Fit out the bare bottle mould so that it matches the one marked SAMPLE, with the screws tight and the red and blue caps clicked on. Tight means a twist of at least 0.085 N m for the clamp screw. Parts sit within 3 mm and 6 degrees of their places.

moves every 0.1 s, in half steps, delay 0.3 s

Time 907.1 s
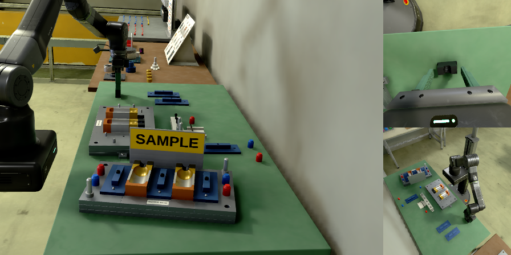C522 R428630677499600499486501599068e394519608

hold
R500498500500500500460
R500498500500500500460
R499498498500500500460
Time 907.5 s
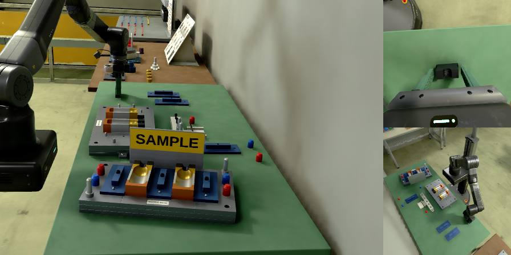C522 R428634677499600500486500599068e394520610

hold
R501498497500500500460
R501498497500500500460
R501496497500500500490
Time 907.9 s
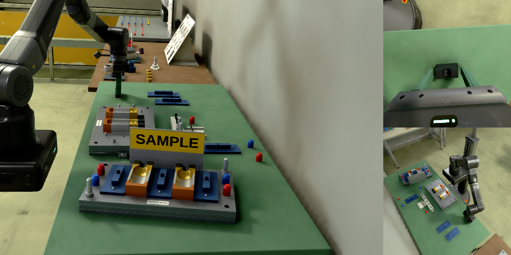C522 R428634677499600500486500599066e394520610

R499490498500500500490
R499480498500500500490
R499474498
R500474500
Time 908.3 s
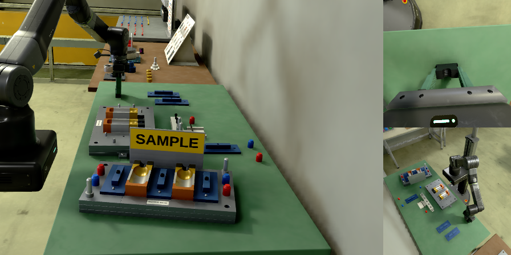C522 R429634677499600500486500599050e394520610

R500480500
hold
hold
hold
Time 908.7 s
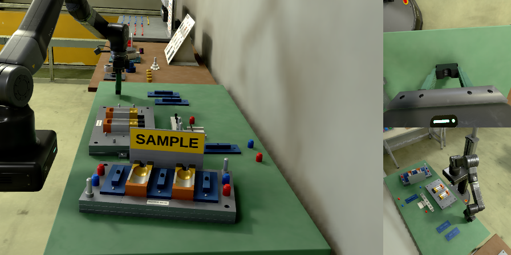C522 R429629678499600500486500599050e394519608

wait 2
R503482485
R510468469
R520458445
R529462424
R537466402500502500500
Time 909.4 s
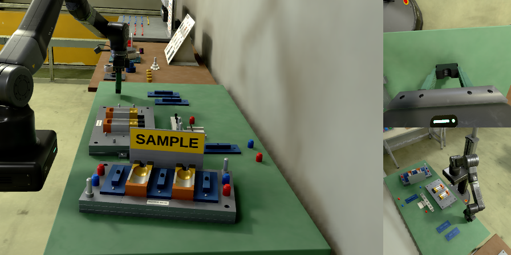C522 R429628677499600499486500599050e394517607

R541472385
R546478381
R548482384
R547484387
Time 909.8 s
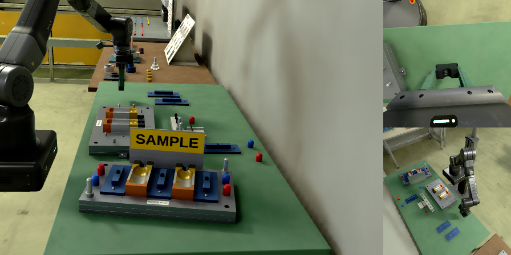C522 R435621662499600500487500599050e396507596

R546484385499502498500
R545484383
R545486383
R546492385498502501500
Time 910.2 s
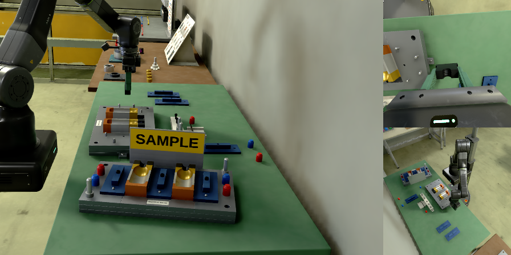C522 R445617637499600500487500599050e400498582

R544496391
R537502406
R530504422
R521506443
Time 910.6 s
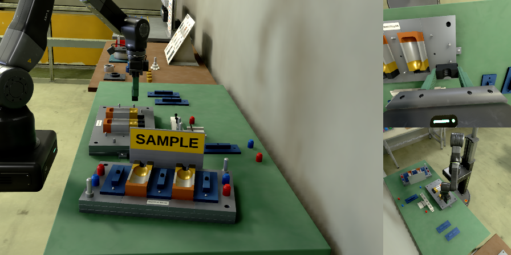C522 R455615612499600500488500599050e404492569

R513504461
R505502481
hold
hold
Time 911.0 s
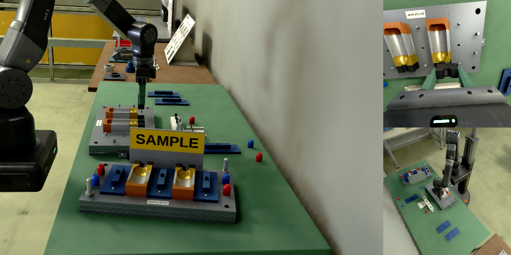C522 R462616595499600500489500599050e407490562

hold
hold
hold
R498510497502502499500
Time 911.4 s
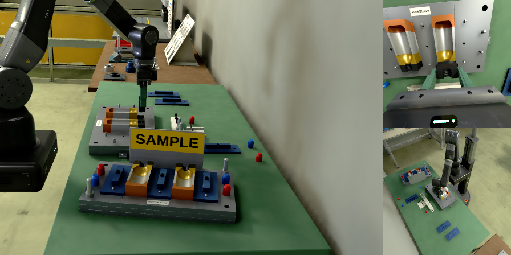C522 R463617593499600499489501599050e408491562

R496522497
R496526497
R496522497
R495516496
R498512497
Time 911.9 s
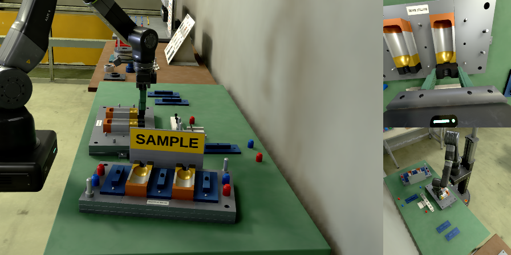C522 R463620593499600500490500599050e409491563

R499510498
R499510498
R496510497
R496512497499500498500
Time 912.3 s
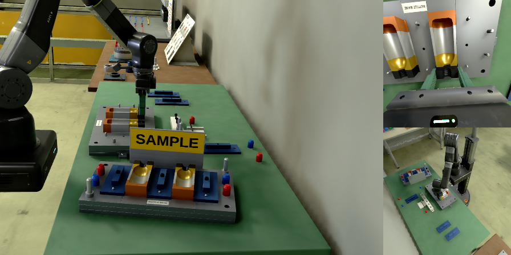C522 R463625593499600500489500599050e412493565

R498510497
R499506498
hold
hold
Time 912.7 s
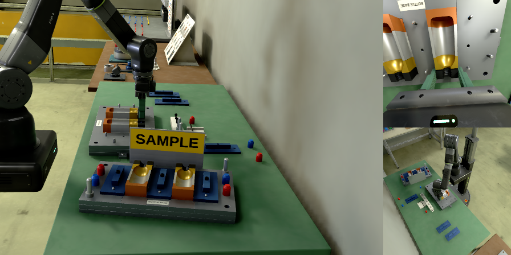C522 R462628593500600499489501599050e413494567

R499502498500500500514
R499502498500500500512
hold
hold
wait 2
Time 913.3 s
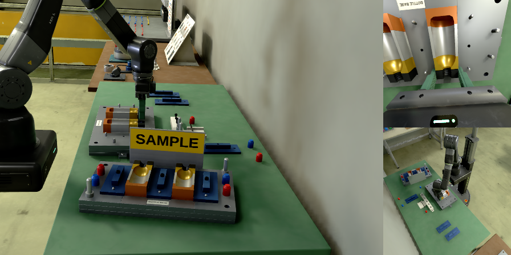C522 R462628593500600500489500599050e414495567

R498486497
R499466498
R502444508500500500472
R507428526
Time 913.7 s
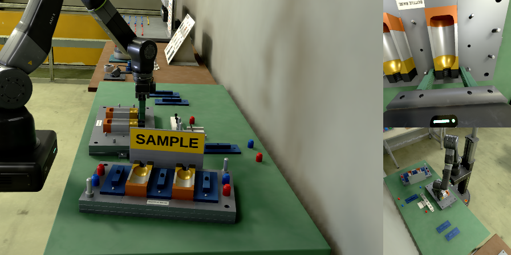C522 R462629593500600499489500599062e414495567

R518440556
R529476594
R538510621
R541524626
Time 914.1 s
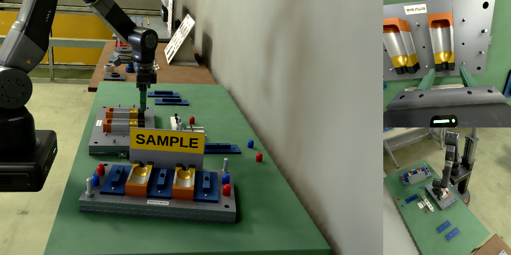C522 R463618595500600499489500599062e409491563

R540528622
R541530619
R541532619
R541532619
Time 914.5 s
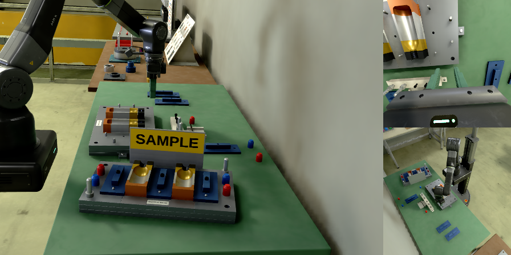C522 R471617619499600499489501599034e414499576

R537532612
R534530598
R526524575
R518516552
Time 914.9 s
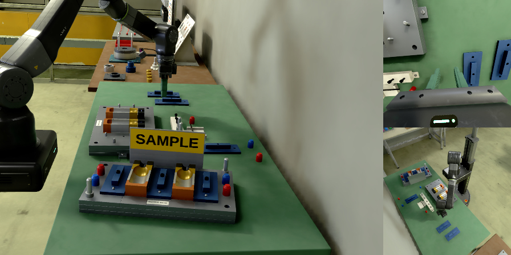C522 R480624645499600499489501599034e421515593

R509508529
R503504510
R500500500
hold
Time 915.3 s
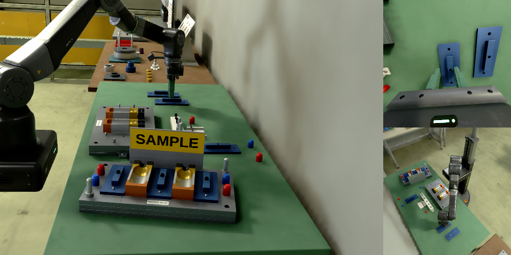C522 R486630663499600499489501599034e426532604

hold
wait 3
R496496497
hold
hold
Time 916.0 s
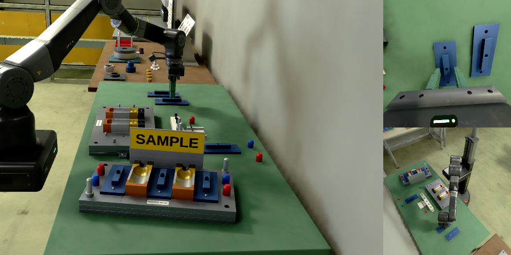C522 R486630664500600499489501599034e426532604

hold
R501510497
R501522497
R501526497
R498518497
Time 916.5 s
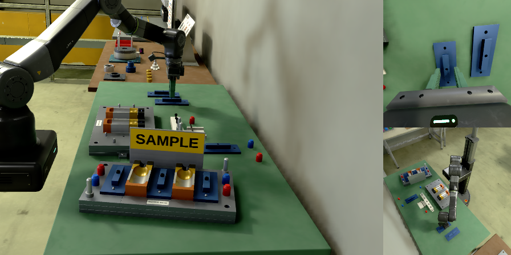C522 R486630664500600499489501599034e426532604

R498510497
hold
hold
R499496498500500500466
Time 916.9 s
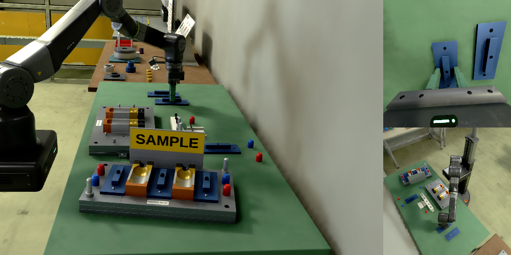C522 R486635663499600499489501599034e426534605

hold
hold
hold
hold
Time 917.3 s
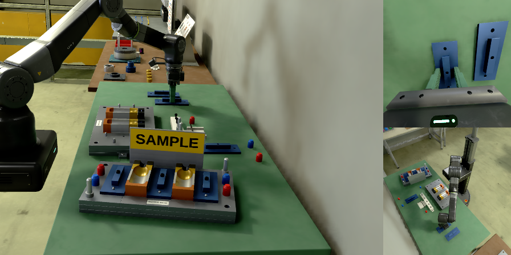C522 R486635663499600499489501599032e427534605

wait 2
R499488498
R498478497
R498470497
R496470497
R497474499
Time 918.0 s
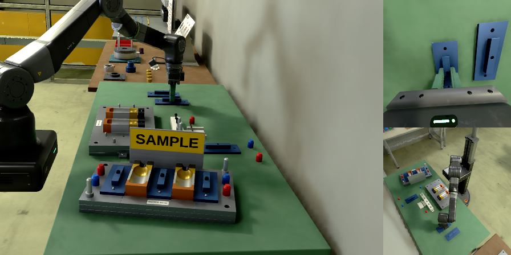C522 R486635663499600499489501599016e427534605

hold
hold
hold
R494480485
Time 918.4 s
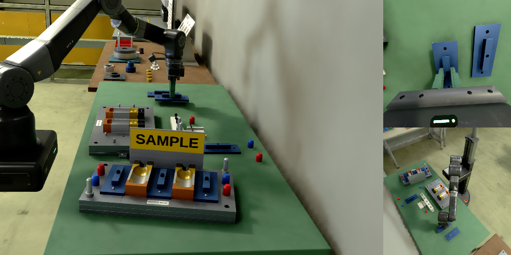C522 R486630663499600499489501599016e426532604

R487464468
R477454442504500500500
R467458420
R459462402505502502500
R453468391505500502500
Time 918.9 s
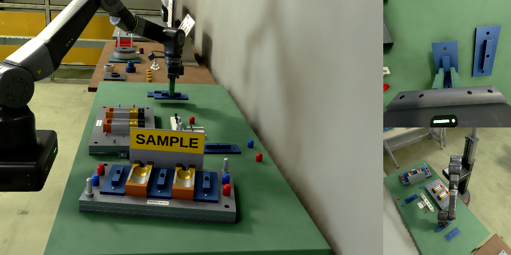C522 R485628660499600499489501599016e425528602

R450472386505500502500
R450476386504500500500
R451480383503500501500
R450482381504500503500
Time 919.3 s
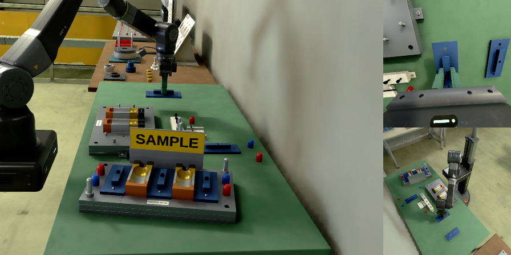C522 R477621641499600504490496599016e419510588

R446484379505500502500
R443486381505500502500
R442488384505500502500
R448492390505500502500
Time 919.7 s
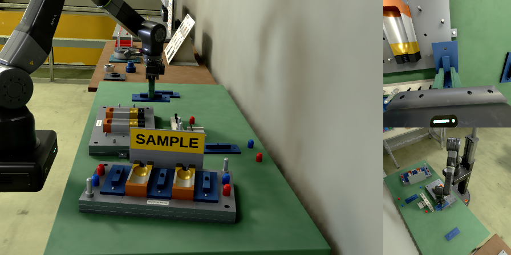C522 R467617616498600507490493599016e411496571

R454498402
R464502419503500501500
R474504441
R485502460
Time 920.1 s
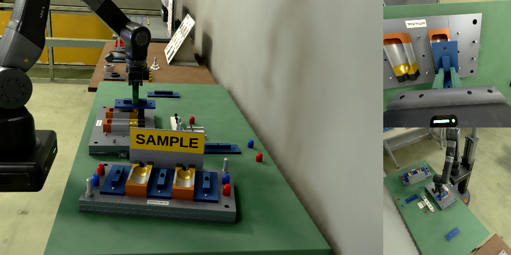C522 R455616591498599512490488599016e403487555

R492500482
hold
hold
hold
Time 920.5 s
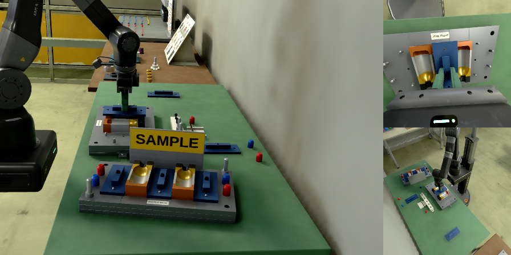C522 R450617578498599513490486599016e400484549

hold
R499494498502500499500
R501498497503500501500
R503504498503498501500
R504506500
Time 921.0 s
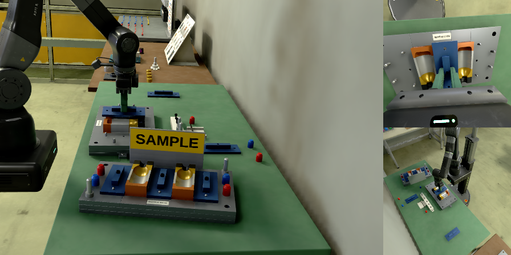C522 R449618577497599513490487599016e400484549

R502504499
R500504496
R499502494
R499502494498500501500
